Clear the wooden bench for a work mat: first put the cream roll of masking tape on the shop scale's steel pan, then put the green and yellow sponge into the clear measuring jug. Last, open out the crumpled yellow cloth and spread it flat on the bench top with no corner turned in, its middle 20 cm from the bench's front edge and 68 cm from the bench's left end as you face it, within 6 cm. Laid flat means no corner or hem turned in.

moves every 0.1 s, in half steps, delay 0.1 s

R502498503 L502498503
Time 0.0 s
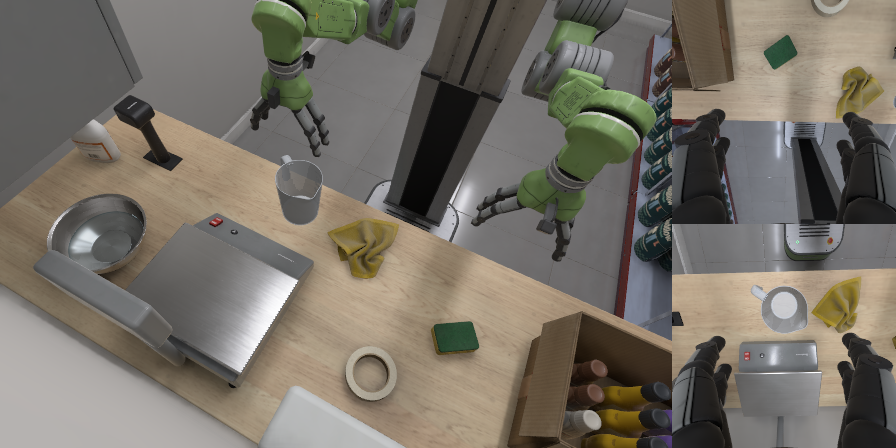C557 R481644397500600500589500454126t518426647i518574647m482574647r482426647e521609458 L589644341500600500411500546126t518574647i518426647m482426647r482574647e617609408

R505496497498494501500t500506500i500494500m500494500r500506500
R508492487497486502500t500512500i500489500m500489500r500511500
R514490477493478504500t500511500i500489500m500489500r500511500
R518490469491468504500t500509499i500490499m500490499r500510499
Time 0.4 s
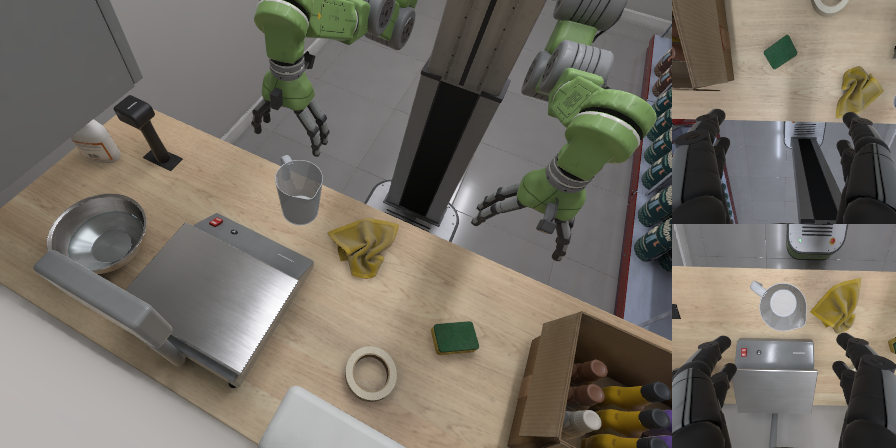C557 R482644396499600499591500458119t518433647i518567647m482567647r482433647e521609458 L589644341500600500411500546126t518574647i518426647m482426647r482574647e617609408

R523492461488460508500t500506500i500489500m500489500r500511500
R527490454485452510500t500505500i500489500m500489500r500511500
R528492451486446512500t500505500i500488500m500488500r500512500
R528494451485444514500t500507500i500489500m500489500r500511500
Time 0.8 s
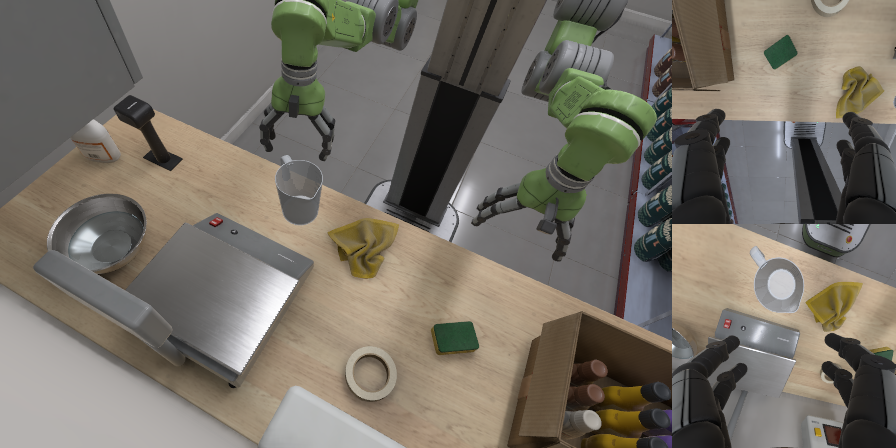C557 R487642385495599489600504491093t518443647i518552647m482552647r482448647e523612455 L589644341500600500411500546126t518574647i518426647m482426647r482574647e617609408

R526494452485444517500t500508500i500489500m500489500r500511500
R524496456486444519500t500508500i500488500m500488500r500512500
R525496457486444519500t500509500i500488500m500488500r500512500
R523498459487444520500t500509500i500488500m500488500r500512500
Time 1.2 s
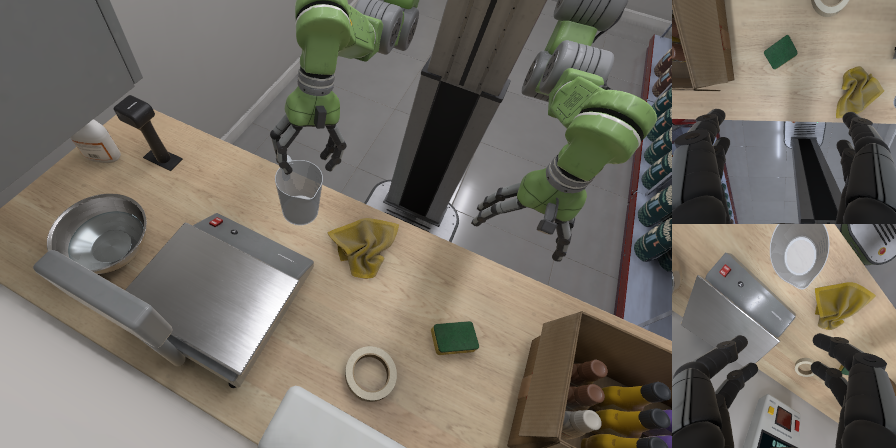C557 R492641374490597477594517531069t518453647i518538647m482538647r482462647e526616451 L589644341500600500411500546126t518574647i518426647m482426647r482574647e617609408

R523496459488444522500t500509500i500495500m500495500r500505500
R521498460489446524500t500511500i500495500m500495500r500505500
R521498460489446527500t500512500i500496500m500496500r500504500
R521498462489446527500t500503500i500493499m500493499r500507499e512514497
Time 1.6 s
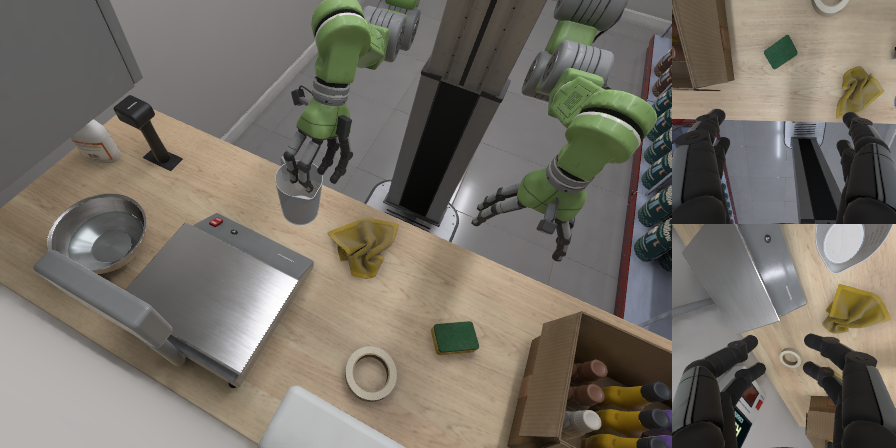C557 R496641365487593466573532560051t518463647i518531647m482531647r482469647e529620450 L589644341500600500411500546126t518574647i518426647m482426647r482574647e617609408

R521496462490448528500t500512497i500479494m500479494r500521494e513510498
R521498462489450531500t500502500i500498500m500498500r500502500
R521500462491452534500t500511498i500491498m500491498r500509498
R523498461492452536500t500498501i500510502m500510502r500490502
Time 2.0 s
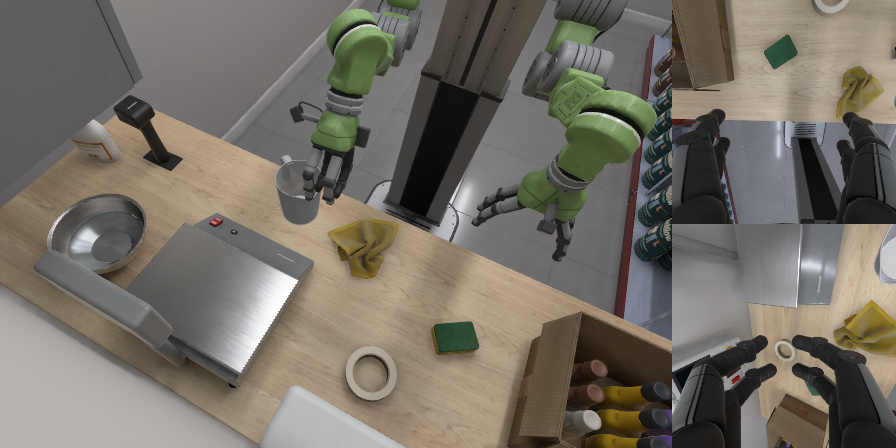C557 R501640355483586453531550580028t518474646i518519645m482519645r482481645e532623450 L589644341500600500411500546126t518574647i518426647m482426647r482574647e617609408

R521498460492452536500
R521500460492452536500i500509502m500509502
R520500461492454539500i500504501m500504501r500496501
R520500461493456540500
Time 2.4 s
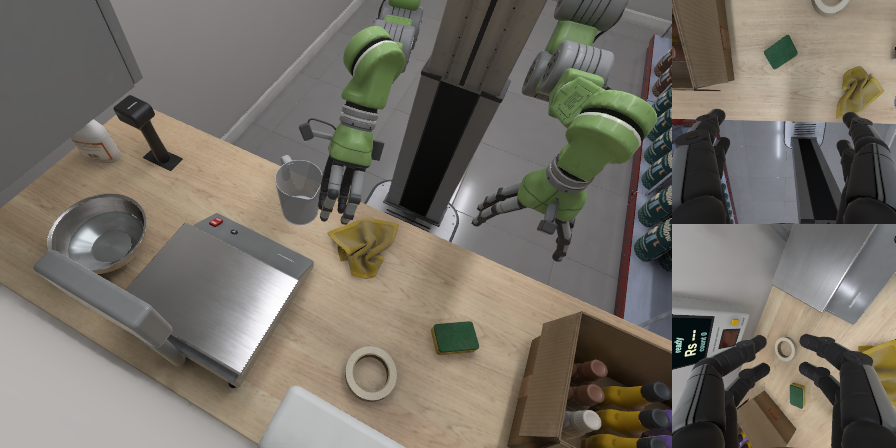C557 R505640345479579442487557581037t518473646i518526646m482526646r482474646e535626448 L589644341500600500411500546126t518574647i518426647m482426647r482574647e617609408

R521498460494456542500
R523496459494458542500
R525500457495458544500
R523500454494460545500
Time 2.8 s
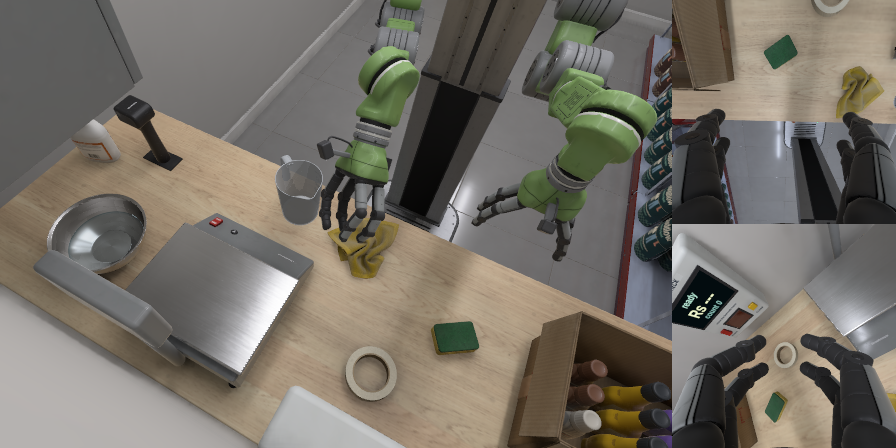C557 R509640337476571433450550571038t518473646i518527647m482527647r482473647e538629447 L589644341500600500411500546126t518574647i518426647m482426647r482574647e617609408

R525500450495462547500
R525498450496464548500
R528498448495466547500
R527500446495470544500
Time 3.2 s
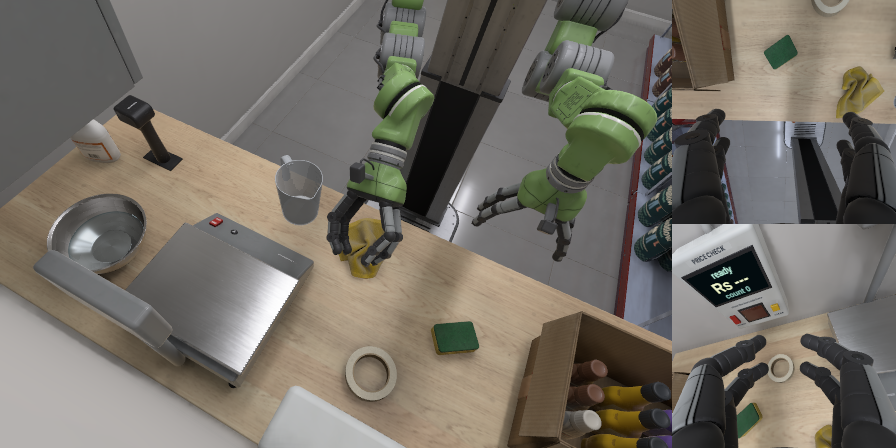C557 R515640324474559424416525548038t518473646i518527647m482527647r482473647e541630444 L589644341500600500411500546126t518574647i518426647m482426647r482574647e617609408

R525500448497476535500
R523498451497482528500
R519498464497488521500
R514498477498492511500
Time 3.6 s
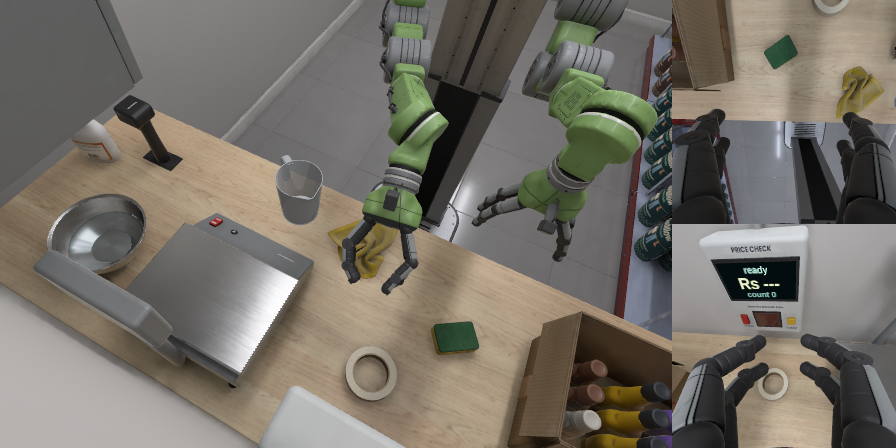C557 R520640312473551418406503533038t518473646i518527647m482527647r482473647e544628438 L589644341500600500411500546126t518574647i518426647m482426647r482574647e617609408

R507498488
hold
hold
R498498504500500500500
hold
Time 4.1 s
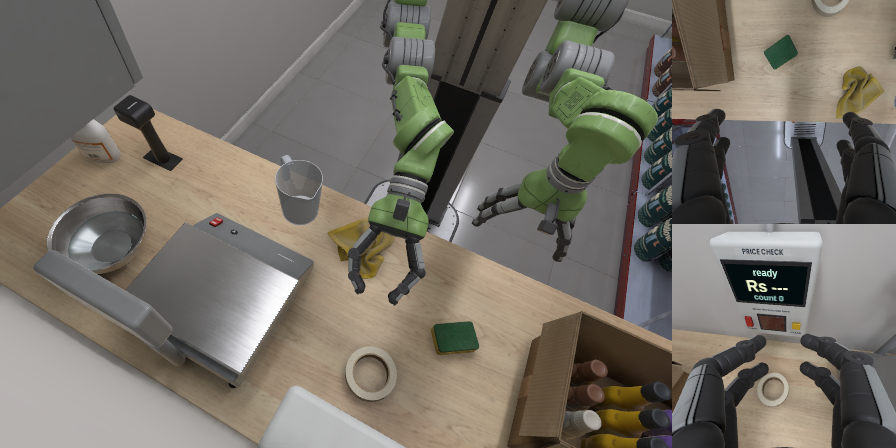C557 R522640309474550418405500531038t518473646i518527647m482527647r482473647e545627436 L589644341500600500411500546126t518574647i518426647m482426647r482574647e617609408

L499500503
R501504504e499500498 L499504503e497508495
R501514504e499508498 L499512503e497516495
R499524506e499520498 L501522504e498526497
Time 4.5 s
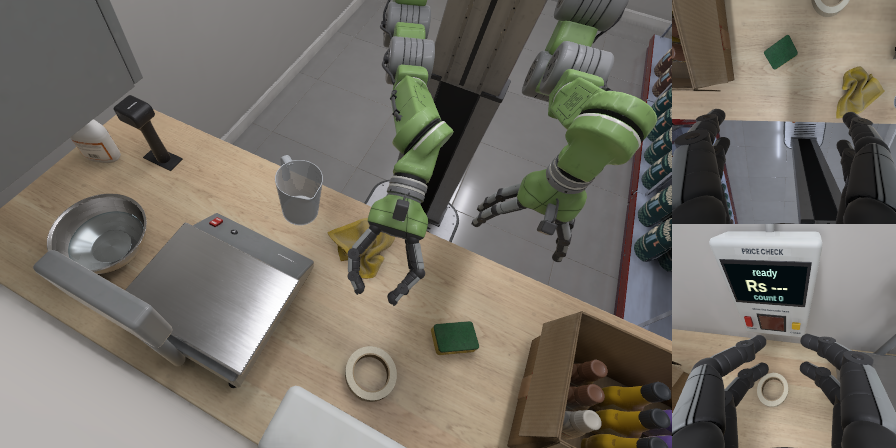C557 R522640309474550418405500530038t518473646i518527647m482527647r482473647e545626436 L589645341500600500411500546126t518574647i518426647m482426647r482574647e617609408

R498532504e499530498 L501532504e498534497
R499540503e499536498 L498542504e498542497
R499542503e499538498 L498544504e498546497
R501542504e499540498 L499542503e498544497
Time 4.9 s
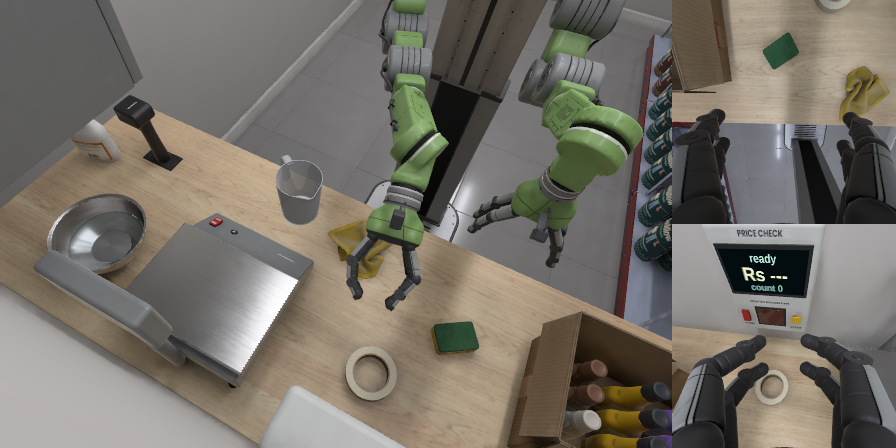C557 R522647309474550418405500531038t518473646i518527647m482527647r482473647e545633436 L589652341500600500411500546126t518574647i518426647m482426647r482574647e617616408

R499538506e498538497 L501538504e499540496
R501536504e499538496 L501536504e498540497
R499536503e499538496 L501538504e497542495
R499540503e499540496 L499540503e497544495
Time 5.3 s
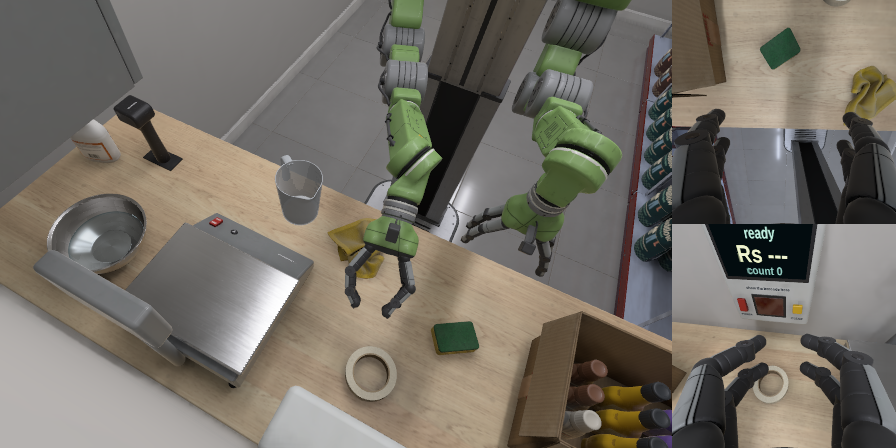C557 R522657309474550418405500531038t518473646i518527647m482527647r482473647e545642436 L589661341500600500411500546126t518574647i518426647m482426647r482574647e617625408

R498542504e498540497 L499542503e497544495
R498540504e499540498 L499538503e498542497
R501540504e499540498 L501540504e498542497
R501538504e501538497 L499538506e498542497
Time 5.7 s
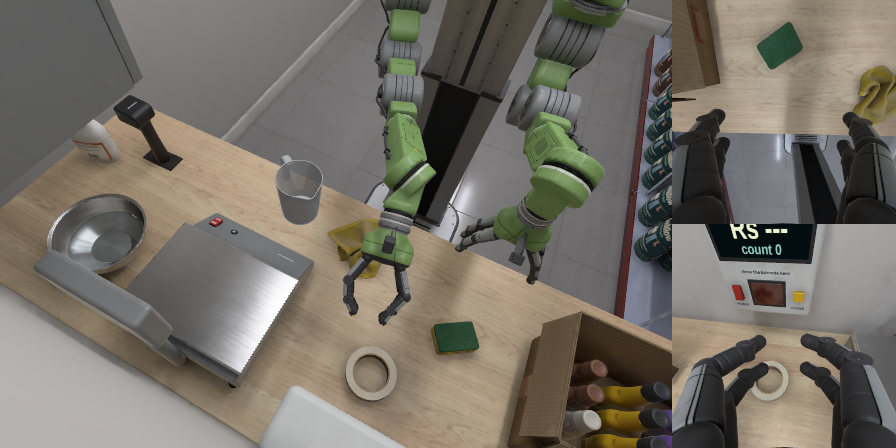C557 R521666309474550418405500531038t518473646i518527647m482527647r482473647e544651436 L589670341500600500411500546126t518574647i518426647m482426647r482574647e617634408

R501536504e499536496 L499536506e498540497
R499534503e499536496 L499534503e497538495
R499536503e499536496 L499536503e498538494
R499536503e498536497 L499536503e498538497
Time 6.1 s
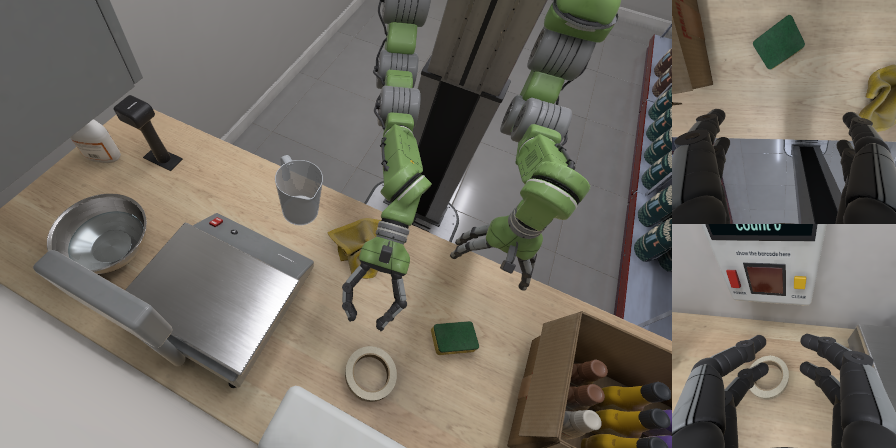C557 R522674309473550418405500531038t518473646i518527647m482527647r482473647e545659436 L589679341500600500411500546126t518574647i518426647m482426647r482574647e617643408

R499534503e499534498 L499534503e498538497
R499536506e499536498 L501536504e498540497
R499534506e499536498 L501536504e498538497
R499536503e498534497 L499536503e498538497
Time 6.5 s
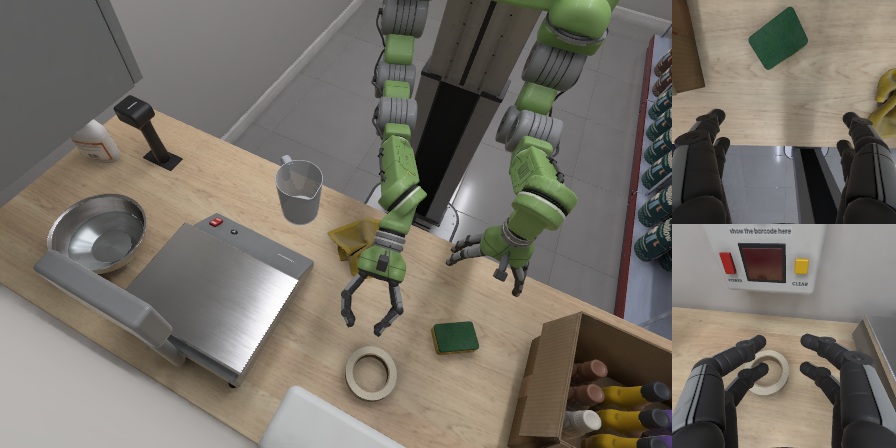C557 R522682309474550418405500531038t518473646i518527647m482527647r482473647e545667436 L589687341500600500411500546126t518574647i518426647m482426647r482574647e617651408

R499532503e499532496 L499532503e497534495
R499532503e499532496 L499532503e498534497
R499530503e499532498 L499530503e498534497
R499530503e499532498 L499530503e498534497
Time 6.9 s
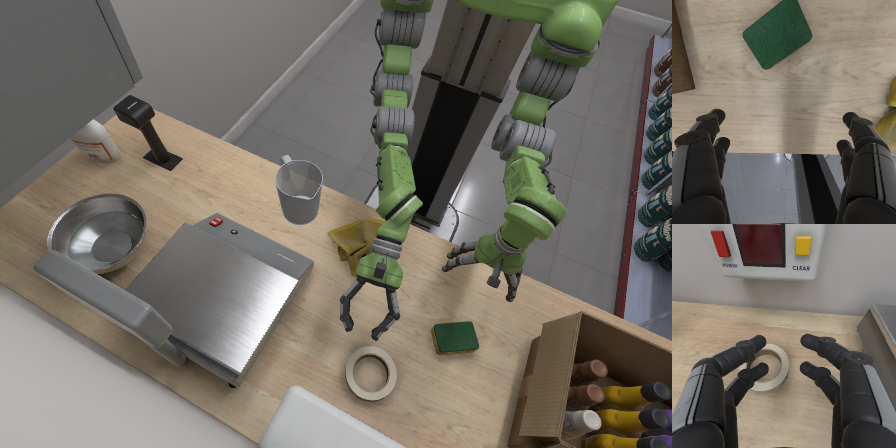C557 R522690309474550418405500531038t518473646i518527647m482527647r482473647e545675436 L589694341500600500411500546126t518574647i518426647m482426647r482574647e617658408

R501532504e499532498 L501530504e498534497
R501532504e499530498 L501532504e498534497
R499528503e499528498 L499528503e498532497
R499520503e498526494 L499520503e498526494
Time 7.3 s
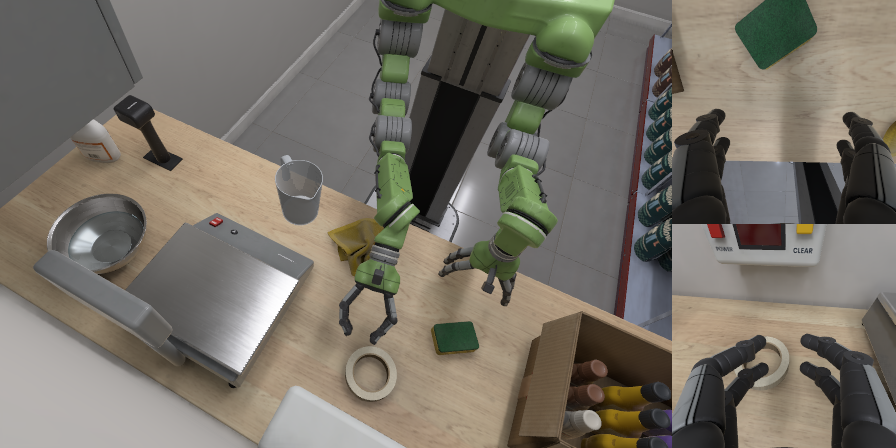C557 R522696309474550418405500531038t518473646i518527647m482527647r482473647e545682436 L589700341500600500411500546126t518574647i518426647m482426647r482574647e617665408

R499510503e498518494 L499510503e498516494
Re498504497 Le498504497
Re499498496 Le499500496
hold
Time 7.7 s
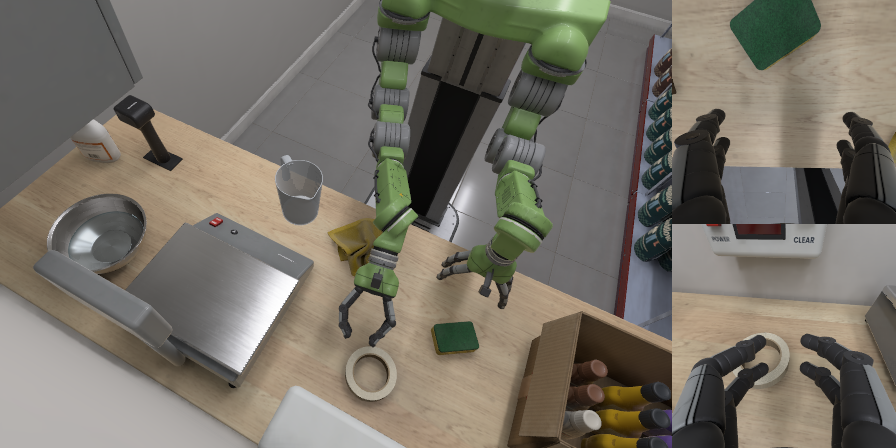C557 R522700309474550418405500530038t518473646i518527647m482527647r482473647e545686436 L589704341500600500411500546126t518574647i518426647m482426647r482574647e617669408

hold
hold
R497508495
R493516486
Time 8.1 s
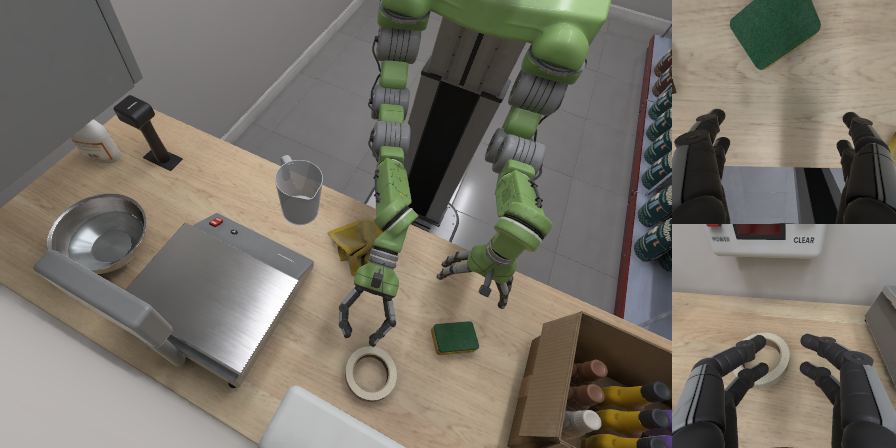C557 R522700309474550418405500531038t518473646i518527647m482527647r482473647e545686436 L589704341500600500411500546126t518574647i518426647m482426647r482574647e617669408

R489524476
R486530471
R485538467
R485542467
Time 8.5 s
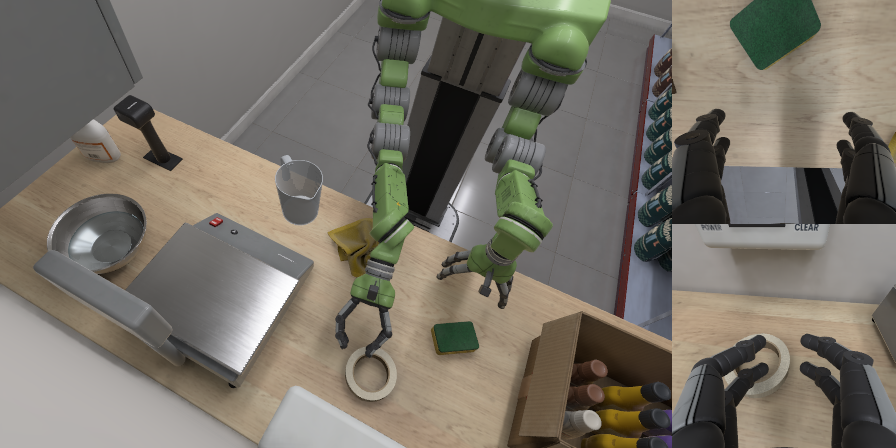C557 R520705304474550418405500531038t518473646i518527647m482527647r482473647e543684432 L589704341500600500411500546126t518574647i518426647m482426647r482574647e617669408

R491542475
R495536484
R497526492
R496516498
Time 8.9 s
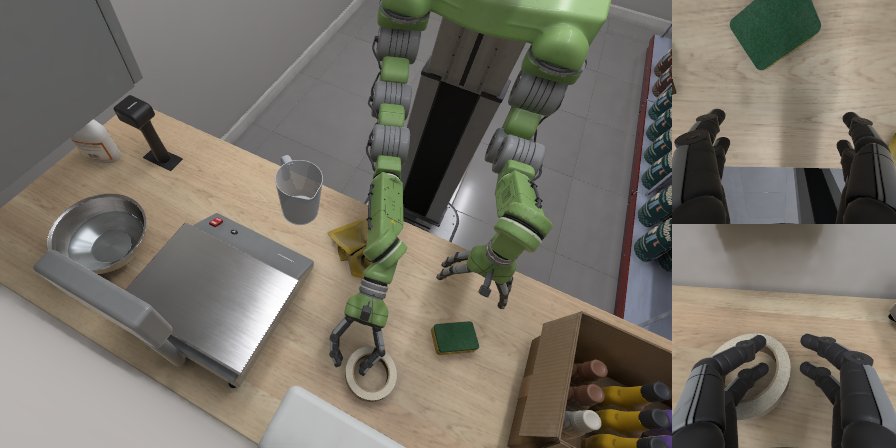C557 R517714297473550418405500531038t518473646i518527647m482527647r482473647e542680426 L589704341500600500411500546126t518574647i518426647m482426647r482574647e617669408

R498508501
hold
hold
hold
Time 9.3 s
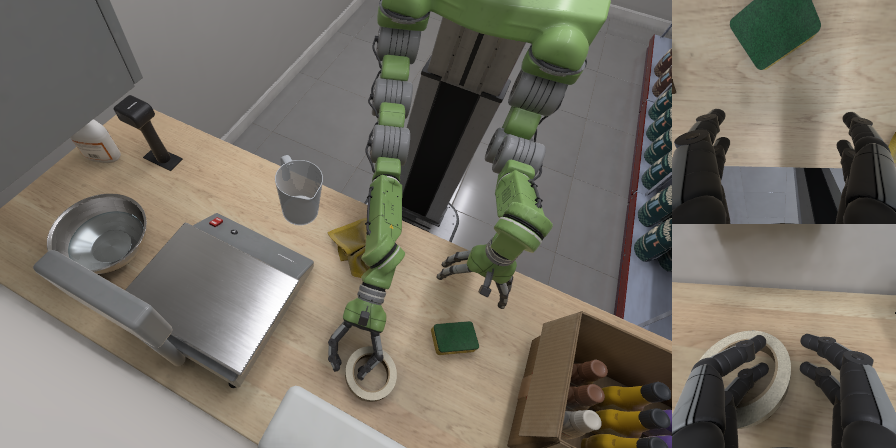C557 R517717296474550418405500531038t518473646i518527647m482527647r482473647e542679425 L589704341500600500411500546126t518574647i518426647m482426647r482574647e617669408

hold
hold
R498496508
R499494510
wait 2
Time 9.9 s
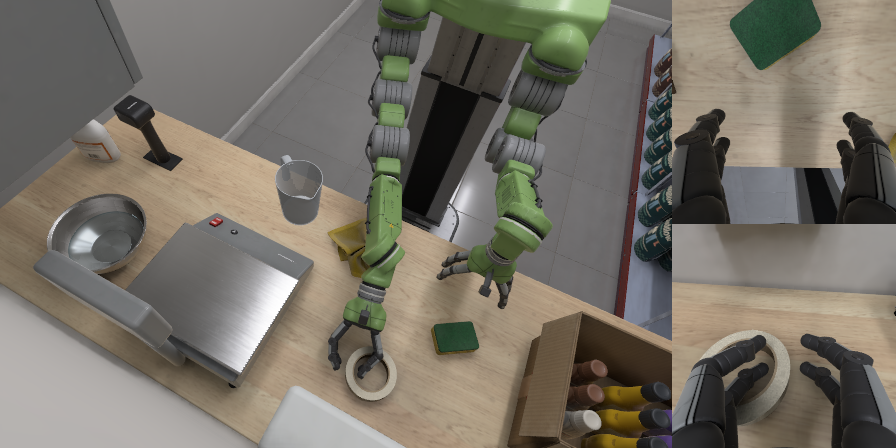C557 R517716297474550418405500530038t518473646i518527647m482527647r482473647e542680425 L589704341500600500411500546126t518574647i518426647m482426647r482574647e617669408

hold
Rt500501500i500499500m500499500r500501500
Rt500504500i500495500m500495500r500505500
R499498506
Rt500504500i500495500m500495500r500505500
Rt500504500i500495500m500495500r500505500
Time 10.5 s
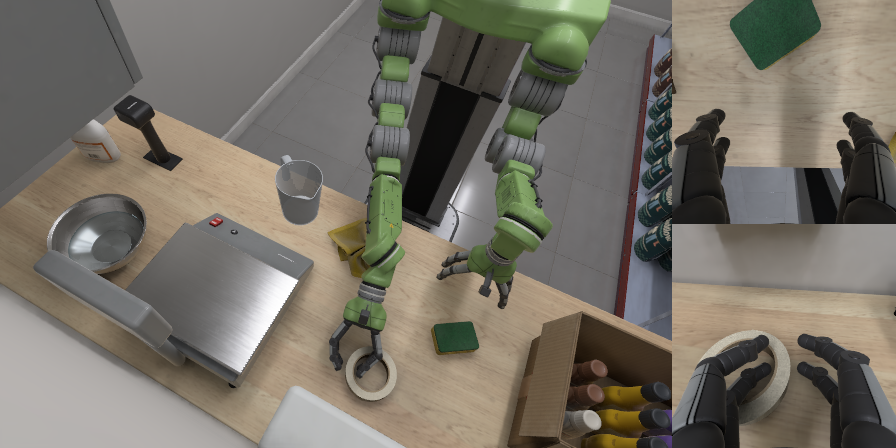C557 R517716297474550418405500531030t518477646i518523647m482523647r482477647e542680426 L589704341500600500411500546126t518574647i518426647m482426647r482574647e617669408

Rt500504500i500495500m500495500r500505500
Rt500504500i500495500m500495500r500505500
Rt500504500i500495500m500495500r500505500
Rt500504500i500495500m500495500r500505500
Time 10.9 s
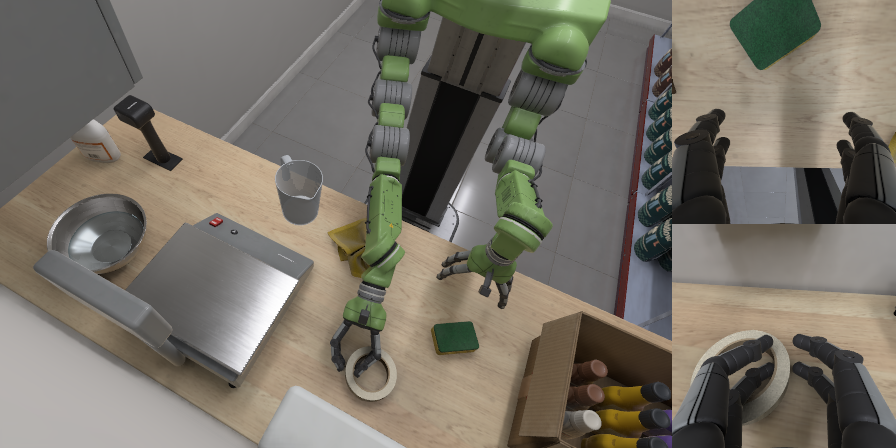C557 R517716297474550418405500531020t518481646i518517647m482517647r482482647e542680426 L589704341500600500411500546126t518574647i518426647m482426647r482574647e617669408

Rt500504500i500495500m500495500r500505500
Rt500504500i500495500m500499500r500501500
Rt500504500i500495500r500500499
Rt500504500i500495500m500500499r500500499
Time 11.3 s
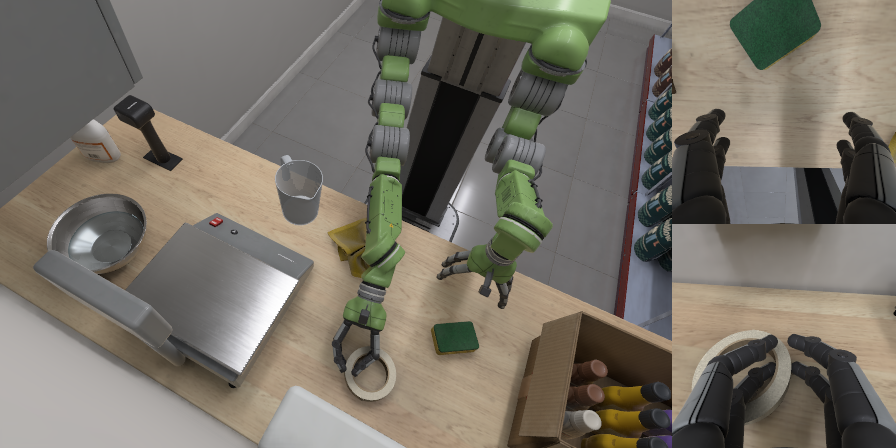C557 R517716297474550418405500531009t518487646i518511647m482515647r482484647e542680426 L589704341500600500411500546126t518574647i518426647m482426647r482574647e617669408

Rt500504500i500495500
Rt500504501i500495500
Rt500504500
Rt500505500
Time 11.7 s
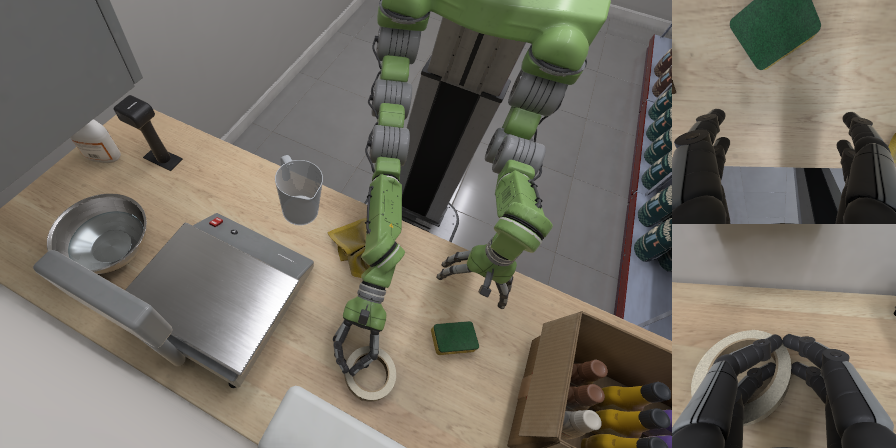C557 R517716297474550418405500531000t518491647i518506647m482516647r482484647e542680426 L589704341500600500411500546126t518574647i518426647m482426647r482574647e617669408

Rt500504498i500493497m500493498r500507498
Rt500511494i500482490m500482493r500518493
Rt500504498i500492496m500493498r500507498
Rt500502499i500495498m500496499r500504499
Rt500501499i500496498
Ri500496498
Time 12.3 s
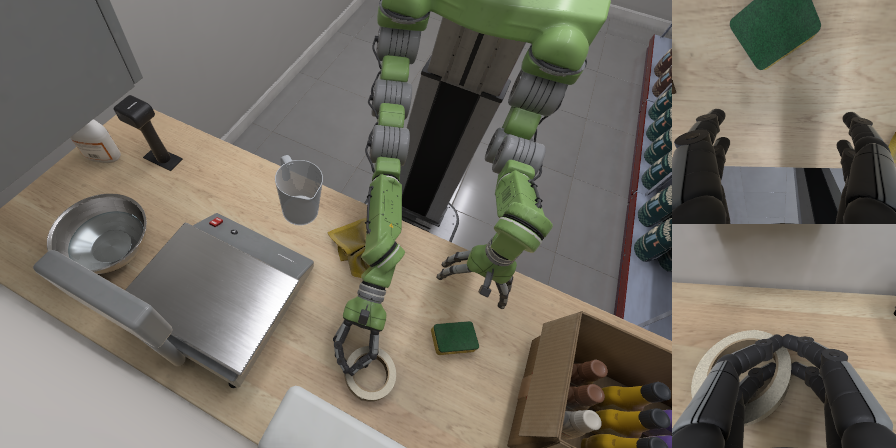C557 R517716297474550418405500530000t518492646i518505646m482514647r482485647e542680426 L589704341500600500411500546126t518574647i518426647m482426647r482574647e617669408

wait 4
R501496504 L501496504
R501490504e499488498 L501490504e498492497
R499476506t500502499e499476498 L499478503e498482497
R499462506e499462498 L499464503e497468495
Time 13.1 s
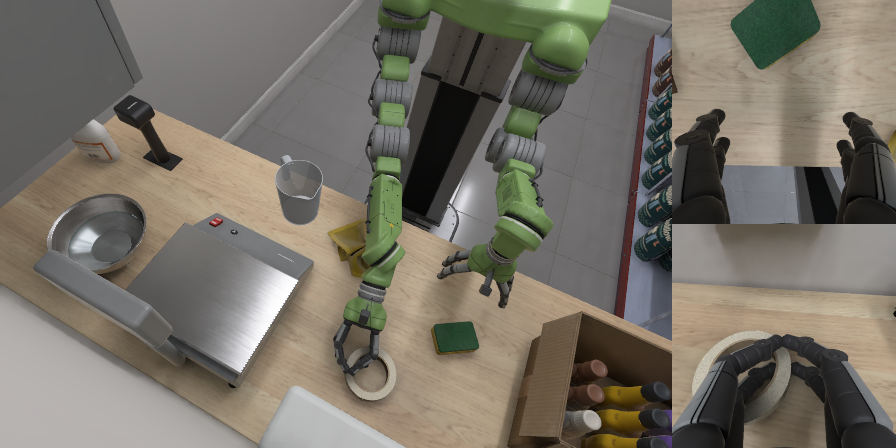C557 R517716297474550418405500531000t518492646i518505646m482514647r482485647e542679426 L589704341500600500411500546126t518574647i518426647m482426647r482574647e617668408

R499452506e499454498 L501454504e497458495
R500444507i500497498e499450498 L501444504e497448495
R502444506r500505498e499450498 L499446503e497450495
R501452504e501452497 L499452503e497456495
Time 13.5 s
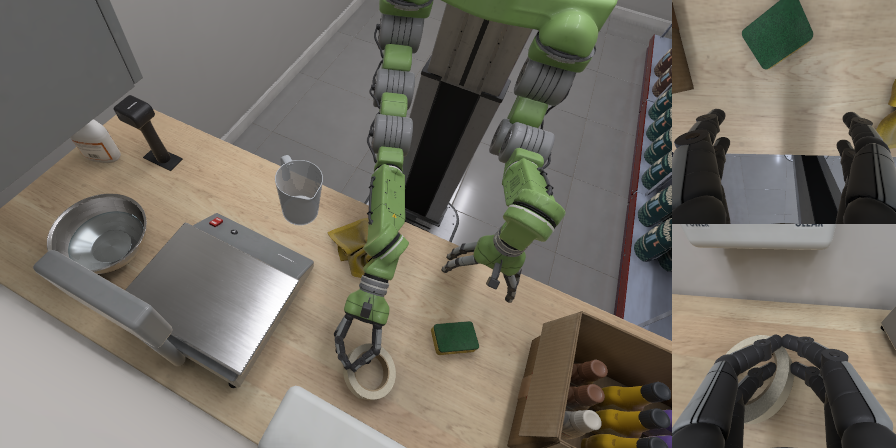C557 R517705297473550418405500531000t518492646i518505646m482514647r482484647e542671426 L589693341500600500411500546126t518574647i518426647m482426647r482574647e617659408

R501460504e498456497 L499460503e497464495
R499458506e499458498 L499460503e498462497
R499456506e499456498 L499458506e498460497
R499454506e498454497 L499456506e498460497
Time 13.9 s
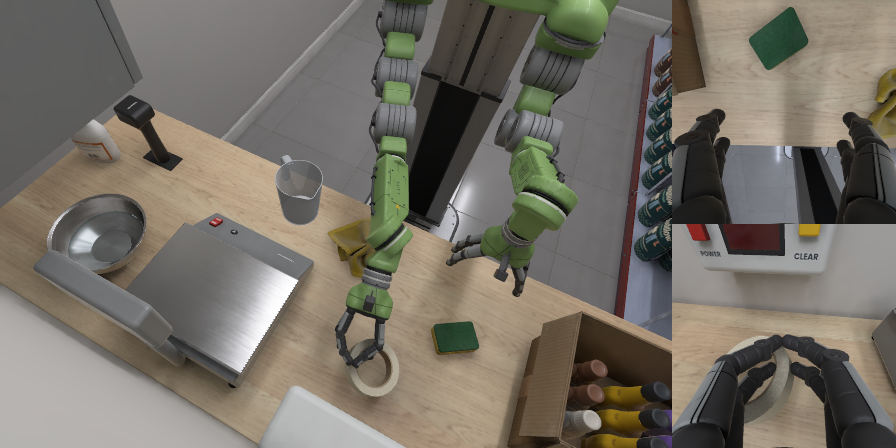C557 R517697297473550418405500531000t518492646i518505646m482514647r482484647e542662426 L589685341500600500411500546126t518574647i518426647m482426647r482574647e617650408

R499458506e498456497 L501458504e497462495
R499462506e499460498 L499462503e498466494
R499462506e499460498 L499464503e497466495
R501460504e499460498 L499462503e498464497
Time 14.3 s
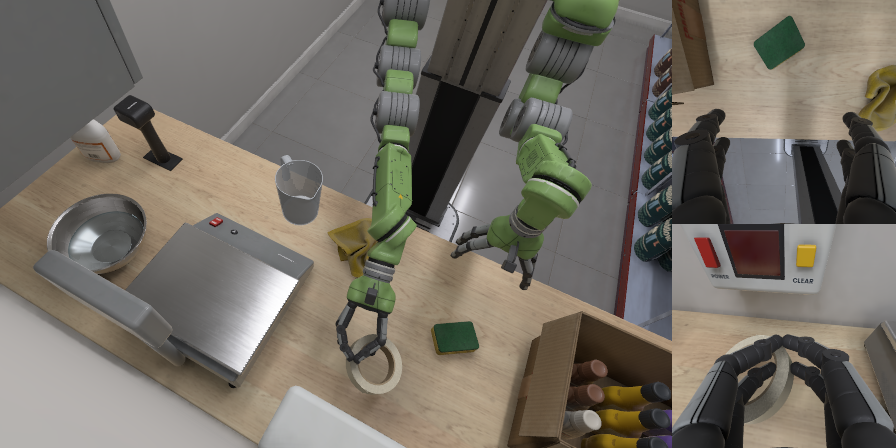C557 R517688297473550418405500531000t518492646i518505646m482514647r482484647e542653426 L589676341500600500411500546126t518574647i518426647m482426647r482574647e617641408

R501460504e499460498 L501462504e498466497
R500464507e499462498 L501464504e498468497
R500462507i500496499e499460498 L501462504e497466495
R500464507e499460498 L499466506e497468495
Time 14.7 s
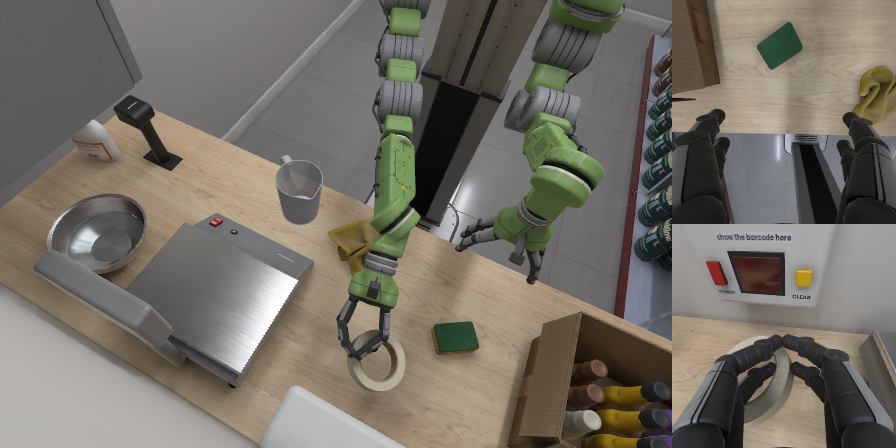C557 R517681296473550418405500530000t518492646i518505646m482514647r482484647e542646426 L589669341500600500411500546126t518574647i518426647m482426647r482574647e617634408

R499474506e499462498 L498476504e498476497
R499488506e499478496 L499488503e497490495
Ri500496498e499492496
hold
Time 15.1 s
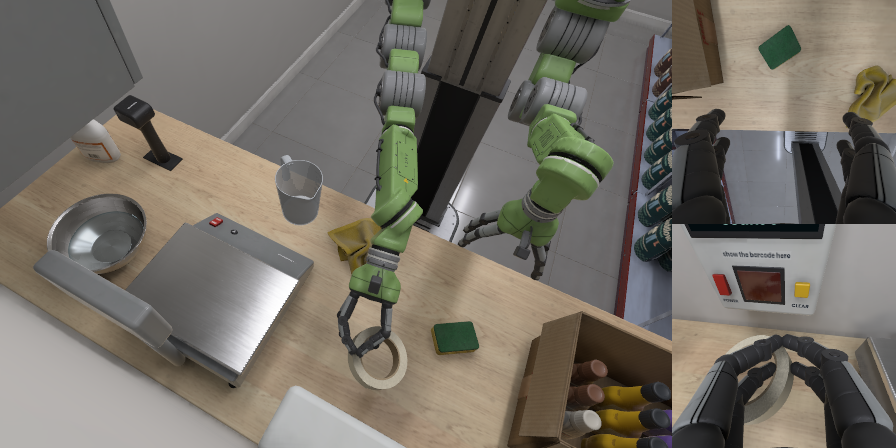C557 R517676297473550418405500531000t518492646i518505646m482514647r482484647e542640426 L589665341500600500411500546126t518574647i518426647m482426647r482574647e617629408

R501494504
hold
hold
hold
